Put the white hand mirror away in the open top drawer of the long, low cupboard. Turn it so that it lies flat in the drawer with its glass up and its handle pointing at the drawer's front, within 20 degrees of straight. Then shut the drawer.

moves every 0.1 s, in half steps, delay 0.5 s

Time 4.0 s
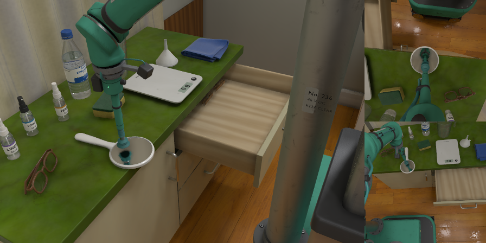C537 R455642422500600500474499404040e525515378

R500506500
R500504500
R500504500
R501508502
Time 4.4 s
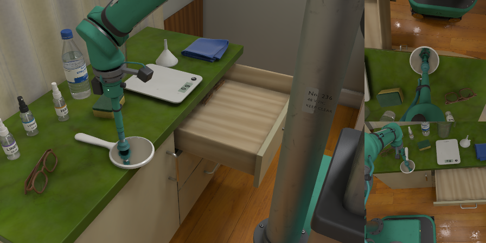C537 R455645422500600499474499404000e524516378

R501498502
R502498499
hold
hold
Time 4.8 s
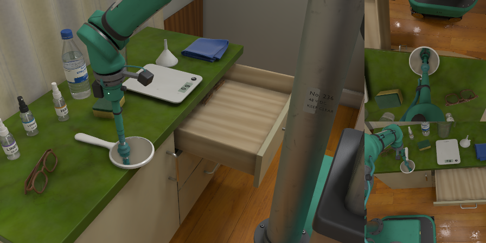C537 R455646421500600500474500404000e523517378

hold
hold
R500490500
R500482500
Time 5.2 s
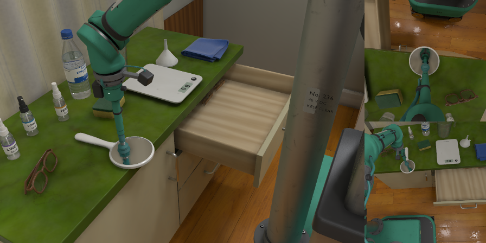C537 R455646422500600500474500403000e523517378

R501470502
R502464501
R505460503499498498500
R507460504499496498500
R512460507500492500500
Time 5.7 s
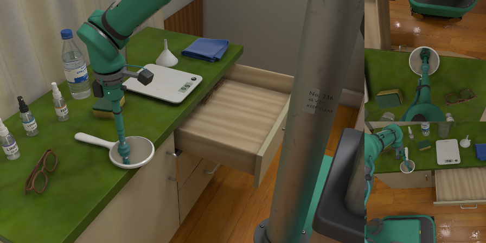C537 R455645421500600500474499404000e523517378

R521462509500486500500
R530466513499480498500
R536468517499476498500
R541476522500472500500
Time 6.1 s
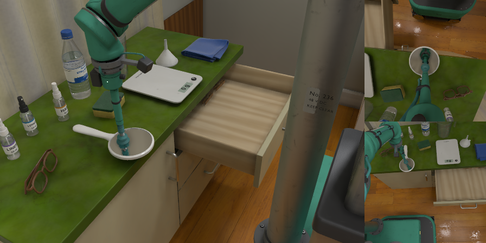C537 R456638422500600499475500403000e525513377

R544480525500470500500
R546488525499470498500
R547492527499470498500
R549496528500470500500
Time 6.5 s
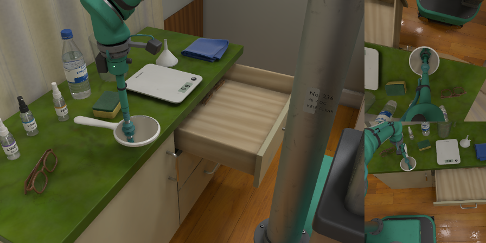C537 R461630424500600500487500401000e530509376

R552496532500470500500
R556496533499468498500
R556494533499466498500
R557494534500466500500
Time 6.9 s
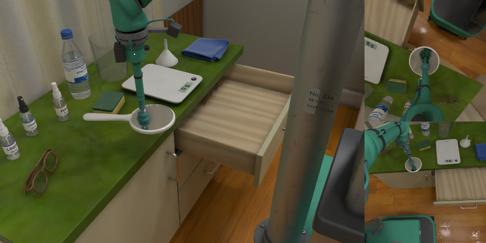C537 R471627429500600500509499400000e536505377

R557494536500466500500
R558496538499466498500
R556496541501468498500
R555498541502468499500
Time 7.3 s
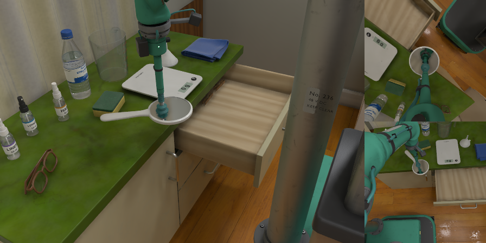C537 R482626436500600499533499406000e542502378

R551498542500466500500
R548500541499468498500
R546502541499468498500
R545502544502466499500
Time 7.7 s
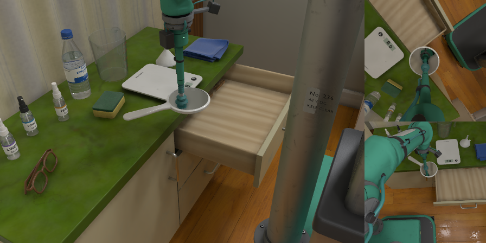C537 R495626444501600499556499417000e548501381

R545504544502466499500
R543502546500468500500
R544502550500468500500
R544504548500468500500
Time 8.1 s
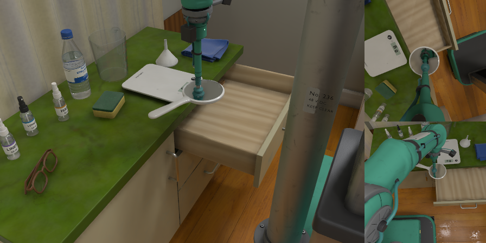C537 R506626453501600499575499434000e552501385

R541502545502468499500
R536502542502468499500
R533504539500470500500
R530508533499474498500
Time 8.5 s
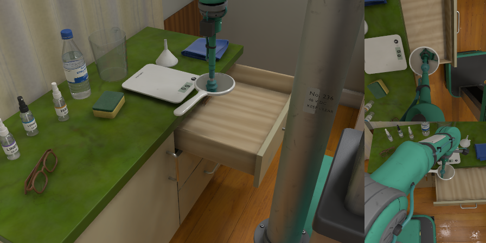C537 R516627463501600499589499455000e555502390

R525508531502476499500
R520510528502476499500
R517510524500478500500
R516514521500480500500
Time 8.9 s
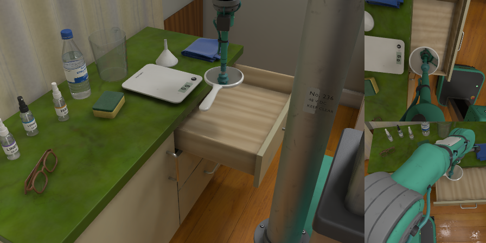C537 R524628473501600500598499478000e558504395

R516514521502480499500
R513516517500482500500
R512520513500484500500
R509520512501484502500
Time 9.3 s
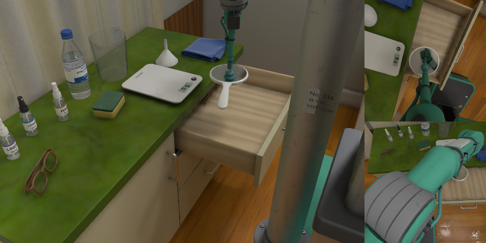C537 R529630479501600500600499497000e559507400

R507518511501486502500
R506512507500492500500
hold
hold
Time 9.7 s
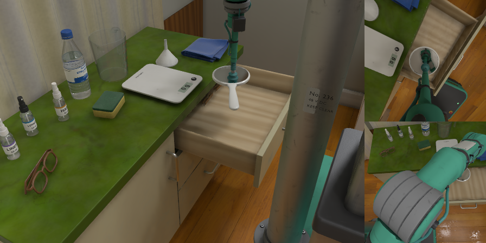C537 R532634483501600500599499512000e560510404

hold
R500512500500498500500
R498526501
R498532501500498500500
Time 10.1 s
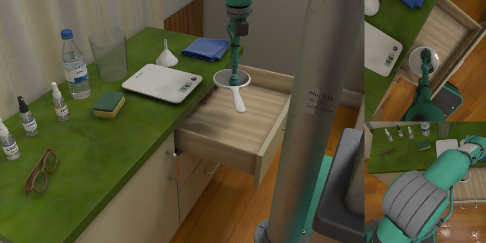C537 R534638485501600500598499520000e560513407

R498530501
R498532501501496502500
R499534498501494502500
R501536498500494500500
R499536498500494500500
